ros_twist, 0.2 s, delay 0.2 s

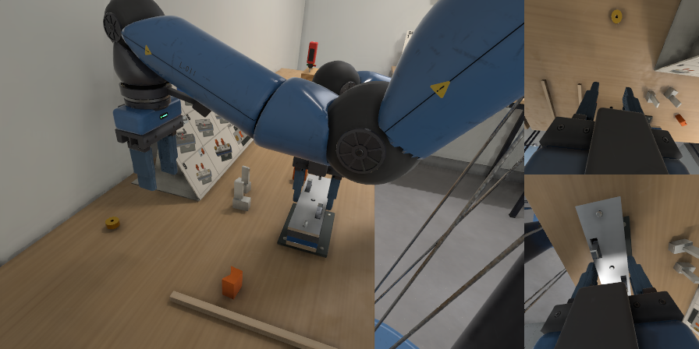R 318 -32 85, 0 0 -100, 100 -1 0, 56. L 571 107 157, 0 0 -100, -7 -100 0, 45. Base. Camera 292 459 426, 23 -82 -52, -95 -30 6

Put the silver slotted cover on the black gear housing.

right_twist: {linear: {x: 0.000, y: 0.000, z: 0.000}, angular: {x: 0.00, y: 0.00, z: 0.00}}
right_gripper: {position: 0.067}
left_twist: {linear: {x: 0.000, y: 0.000, z: 0.000}, angular: {x: 0.00, y: 0.00, z: 0.00}}
left_gripper: {position: 0.045}
cmd_vel: {linear: {x: 0.000, y: 0.000}, angular: {z: 0.00}}
